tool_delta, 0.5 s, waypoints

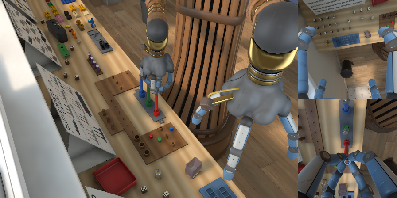R 18 845 884, 0 100 0, 96 0 -28, 13, tips 0 -16 178, 16 0 178, 0 17 179, -17 0 178. L 204 540 405, 0 100 0, -89 0 45, 195, tips 0 110 179, 110 0 179, 0 -110 179, -110 0 179. Camera 1020, -1 72 70, 100 2 0

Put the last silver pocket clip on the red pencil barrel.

R497497513500500500487t500502499i496500498m500496498r505501498 L500500500500500500500
